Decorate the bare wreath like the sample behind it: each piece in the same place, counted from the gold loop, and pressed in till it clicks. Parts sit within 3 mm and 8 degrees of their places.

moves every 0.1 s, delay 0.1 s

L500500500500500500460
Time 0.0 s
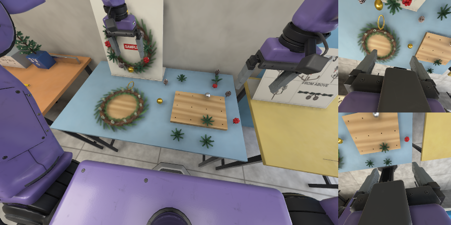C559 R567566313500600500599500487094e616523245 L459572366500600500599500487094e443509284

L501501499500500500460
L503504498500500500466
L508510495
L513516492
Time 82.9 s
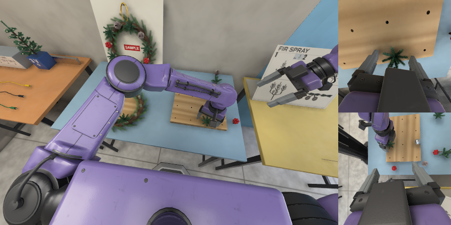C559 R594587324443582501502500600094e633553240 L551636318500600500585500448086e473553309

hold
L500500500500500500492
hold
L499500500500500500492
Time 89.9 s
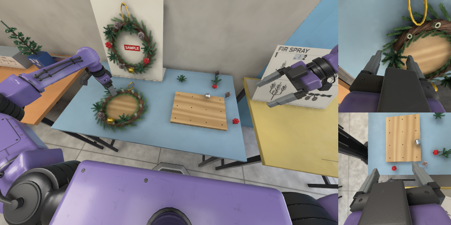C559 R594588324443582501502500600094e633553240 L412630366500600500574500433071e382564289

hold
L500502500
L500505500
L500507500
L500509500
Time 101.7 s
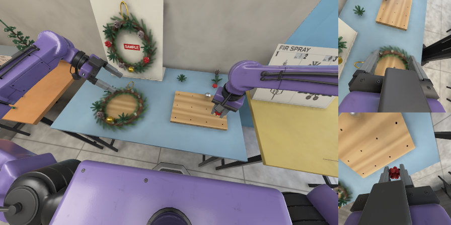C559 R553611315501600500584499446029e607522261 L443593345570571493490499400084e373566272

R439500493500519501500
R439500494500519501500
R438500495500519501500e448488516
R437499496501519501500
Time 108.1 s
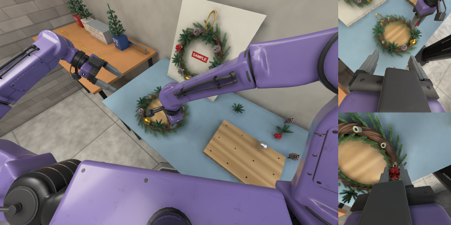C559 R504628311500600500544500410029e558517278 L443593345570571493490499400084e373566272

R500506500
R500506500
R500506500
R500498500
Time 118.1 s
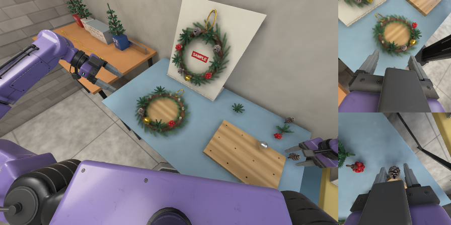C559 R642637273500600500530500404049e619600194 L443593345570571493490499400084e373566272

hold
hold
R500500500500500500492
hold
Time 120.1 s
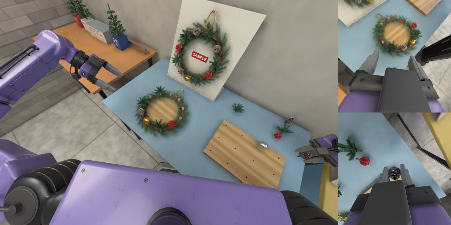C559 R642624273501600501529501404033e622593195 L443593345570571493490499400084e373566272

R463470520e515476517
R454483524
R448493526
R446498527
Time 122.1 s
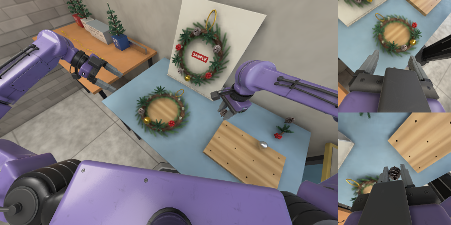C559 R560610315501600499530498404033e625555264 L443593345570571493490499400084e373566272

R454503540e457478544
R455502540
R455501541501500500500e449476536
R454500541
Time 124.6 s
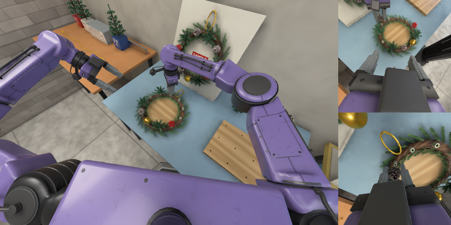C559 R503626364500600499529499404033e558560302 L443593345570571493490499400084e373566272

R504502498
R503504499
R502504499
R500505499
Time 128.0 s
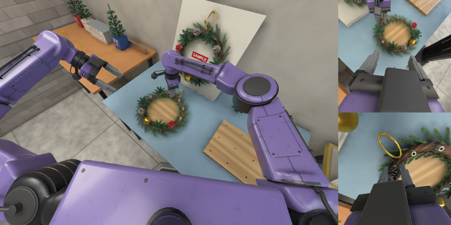C559 R504631363500600499529499404033e560562302 L443593345570571493490499400084e373566272

hold
hold
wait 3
R500499500499500500515
R500499500499500500510
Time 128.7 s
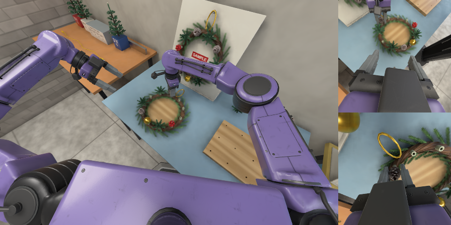C559 R504631363500600499529499404033e560561302 L443593345570571493490499400084e373566272

hold
hold
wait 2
R500496499
R500491499
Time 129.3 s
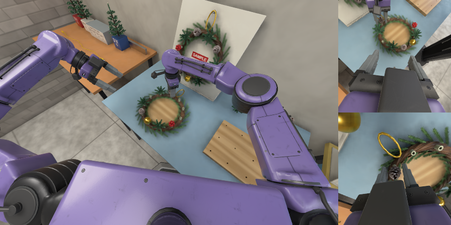C559 R504631363500600499529499404043e559562302 L443593345570571493490499400084e373566272

R501481500
R501471500
R502458500e504481496
R506450498
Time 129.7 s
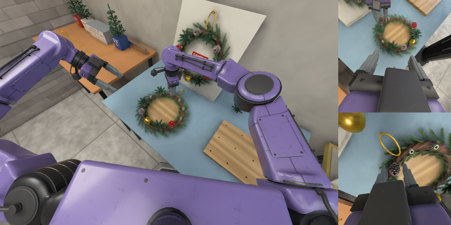C559 R504626363500600499529499404043e560559302 L443593345570571493490499400084e373566272

R518452491501498499500
R532461484501496498500e539472490
R545474478502495497500
R552485475502494497506e558481484
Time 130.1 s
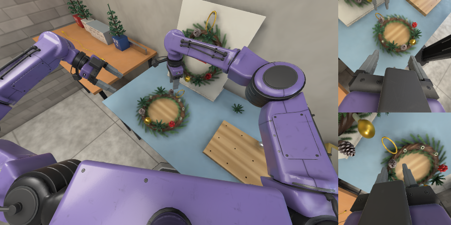C559 R509611361501600500531500405043e566550300 L443594345570571493490499400084e373566272

R556493472502493496500
R556496470502493496500e558489477
R557498469502493496500
R557499469502493496500e554496471
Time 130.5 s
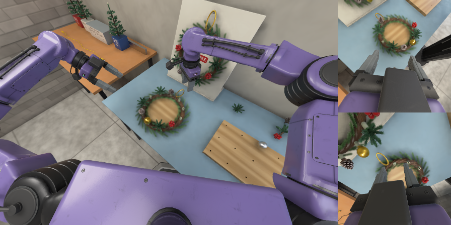C559 R527606352505600504538502408049e585544294 L443593345570571493490499400084e373566272

R556499469502493495500
R555499470501493495500e548501467
R555499471502493495500
R555499471502493496500
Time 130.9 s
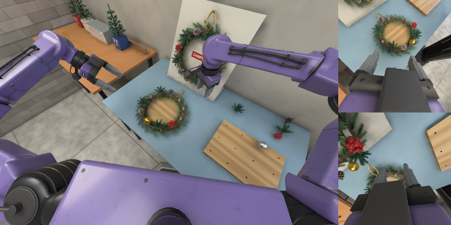C559 R545605343509599508546503411049e603542283 L443593345570571493490499400084e373566272

R555499472502493496500e543510459
R556499472502493495500
R557499474502493495500
R559500476502493495500e535521454
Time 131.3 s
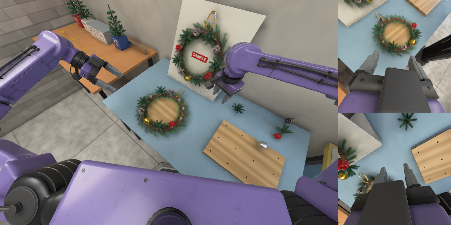C559 R563605333512599512553504415049e618545270 L443593345570571493490499400084e373566272

R560500479502493495500
R561502481501493495500
R561503484502493495500
R561503486502493496500
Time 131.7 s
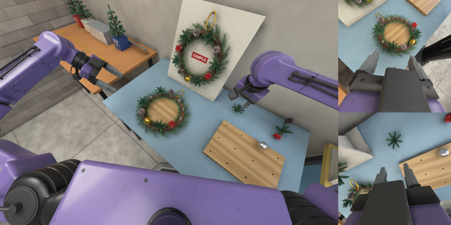C559 R583605326516597516560503420049e629553254 L443594345570571493490499400084e373566272

R561503488502493496500
R562503488502493495500
R563503489502493495500
R563503490502493495500
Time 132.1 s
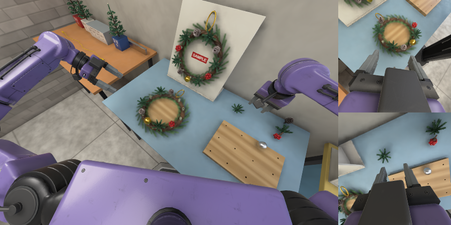C559 R603606322519596520566503425049e635562239 L443594345570571493490499400084e373566272

R564502490502493495500
R563503489503493495500
R564504489503494495500
R563505488503494496500
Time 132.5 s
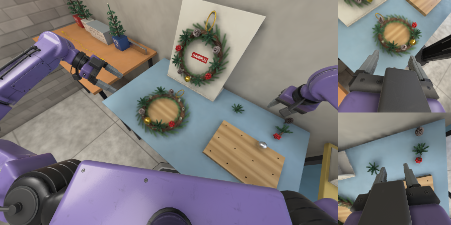C559 R624607319522594525572502431049e636571226 L443594345570571493490499400084e373566272

R562505487
R560505487501497498500
R552508489
R542512493
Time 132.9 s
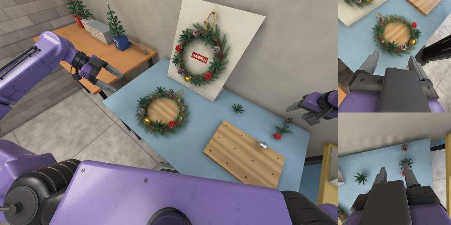C559 R644608315523593529576501435049e634578218 L443594345570571493490499400084e373566272

R527514497
R515512500
R506508501
hold
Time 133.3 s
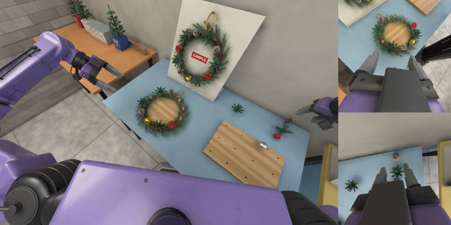C559 R656612313523593529577501436049e634580216 L443594345570571493490499400084e373566272

hold
hold
hold
R502510503
R505521505500501500500
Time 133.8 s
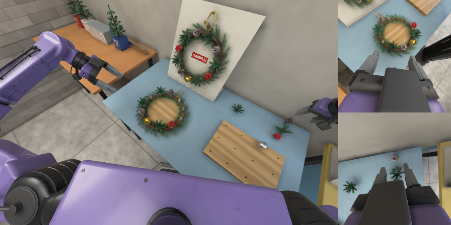C559 R656613313524593529577500436049e634580216 L443594345570571493490499400084e373566272

R509536509
R512546513
R514551514
R514550513
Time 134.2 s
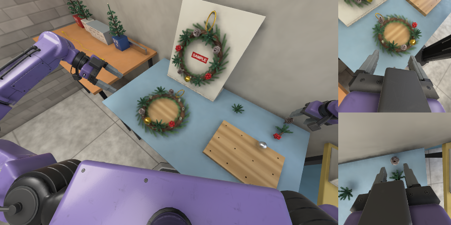C559 R659623316524593528576500435049e634579218 L443594345570571493490499400084e373566272

R511539510
R507527507
R503514504
hold
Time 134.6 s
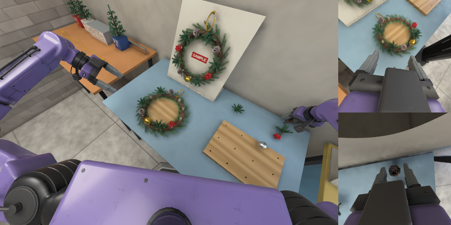C559 R662637320524593528576500435049e635576222 L443594345570571493490499400084e373566272

hold
hold
hold
R500500500500500499492
hold
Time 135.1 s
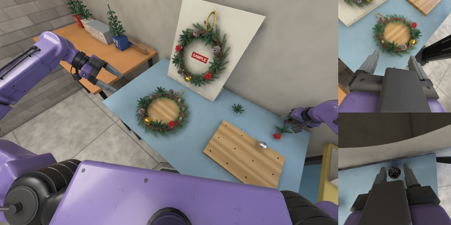C559 R663639320524593529576500435049e635576223 L443594345570571493490499400084e373566272

R500500500500500500492
hold
R500500500500500500492
hold
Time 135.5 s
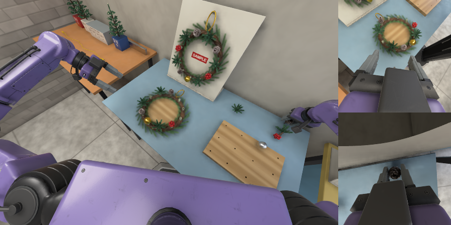C559 R663639320524593529576500435034e635576223 L443594345570571493490499400084e373566272

R500500500500500500492
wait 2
R499496499
R498491498
R497481497
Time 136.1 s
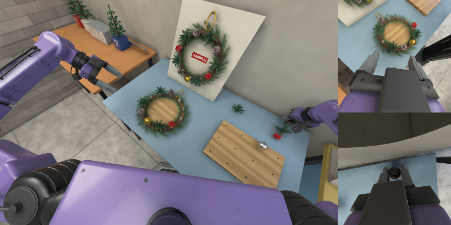C559 R663639320524593529576500435033e635576223 L443594345570571493490499400084e373566272

R496472495
R494460492500499500500
R491452490500498500500
R480450491499497500500
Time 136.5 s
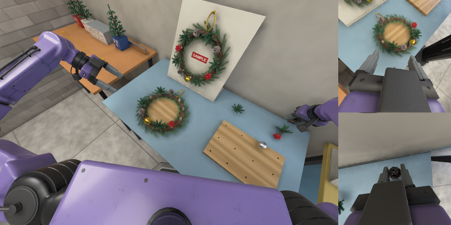C559 R661630319524593529576500435033e635577220 L443594345570571493490499400084e373566272

R467454494499495500500
R453468499499494500500
R444481503500494500500
R439492505500494500500
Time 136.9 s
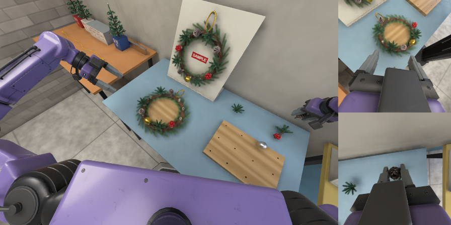C559 R652615317523593530579500439033e634579218 L443594345570571493490499400084e373566272

R437497505500494500500
R437499505499493500500
R437500504499493501500
R437501504499493501500
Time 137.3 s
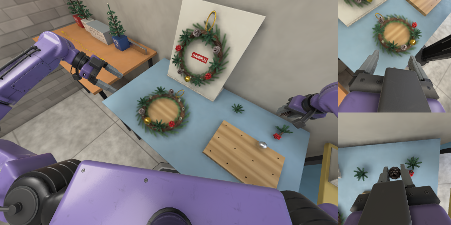C559 R632613318522592532583499445033e635577219 L443594345570571493490499400084e373566272

R438501504500494501500
R438500504500494500500
R437499505500494500500
R436499505500493501500
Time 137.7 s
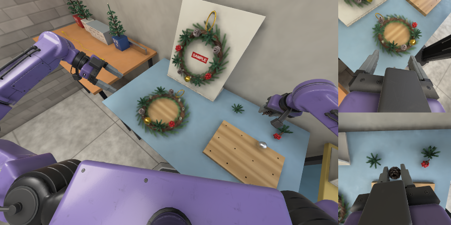C559 R611613320519593532587499451033e636572226 L443594345570571493490499400084e373566272

R436501505500493501500e497476538
R436501506500493501500
R437501508500494500500
R438500511500494500500
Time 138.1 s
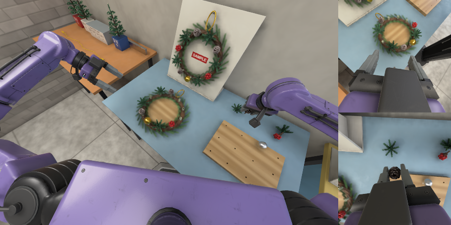C559 R590613321517593534591499457033e635563239 L443594345570571493490499400084e373566272

R438500513500493501500e479471553
R438500515500493501500
R438500516500493501500
R439501517500494501500e465479552
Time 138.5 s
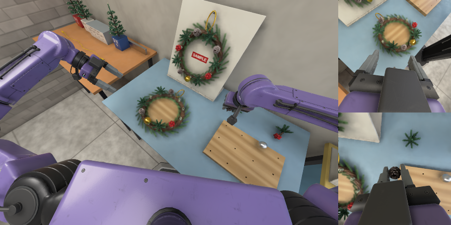C559 R570613325515593534593498464033e628553256 L443593345570571493490499400084e373566272

R440501518500494501500
R440502518501494501500
R440500518501493501500e457489543
R439501517501493501500
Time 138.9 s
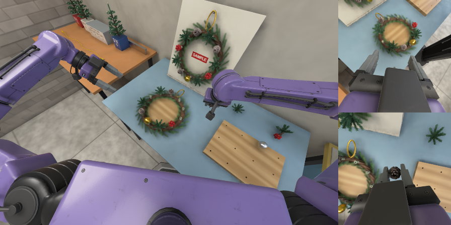C559 R550613331512593535596498470033e616545273 L443593345570571493490499400084e373566272

R439502516500494501500e453496538
R442510515
R448519513e455508531
R464528510501499500500
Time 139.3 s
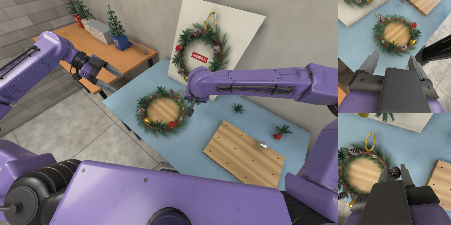C559 R530615336510593535597498477033e600543287 L443594345570571493490499400084e373566272

R480531507
R493526504
R499519502
R500510501
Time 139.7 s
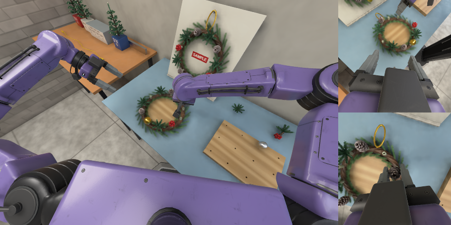C559 R520624338510593536597498477033e591547293 L443593345570571493490499400084e373566272

hold
R500501500
hold
hold
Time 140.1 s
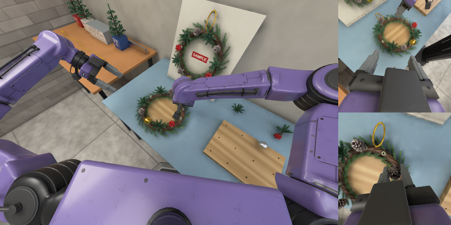C559 R520626339510593536597499477033e590548294 L443593345570571493490499400084e373566272

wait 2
R501501500
R503501500e505505500
R504501500
R504501500
R503503500
